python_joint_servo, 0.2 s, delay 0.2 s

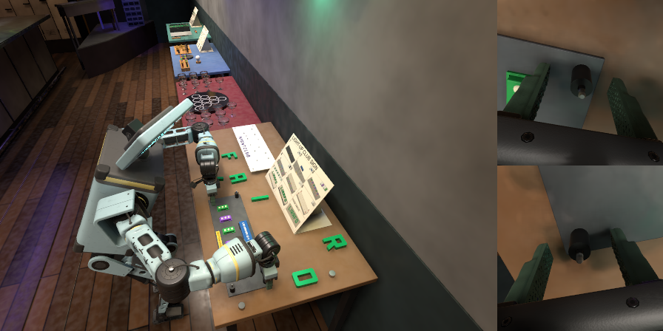R joints 129 69 -102 84 93 -86 15, 525 -502 34, 1 0 -100, -1 100 0, 60. L joints 120 11 -90 108 90 -90 97, 396 -23 33, -1 0 -100, 0 100 0, 60. Torso joints 363. Base. Camera 336 -1016 1018, 19 76 -62, 96 -26 -2
right.servo_j([2.250, 1.199, -1.782, 1.469, 1.626, -1.501, 0.257])
right.gripper.move(0.060)
left.servo_j([2.089, 0.192, -1.569, 1.882, 1.573, -1.571, 1.689])
left.gripper.move(0.060)
torso.move(0.363)
base.move(0.000, 0.000, 0.000)

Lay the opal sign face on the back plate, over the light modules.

right.servo_j([2.269, 1.200, -1.767, 1.470, 1.629, -1.533, 0.257])
left.servo_j([2.108, 0.192, -1.548, 1.882, 1.597, -1.589, 1.690])
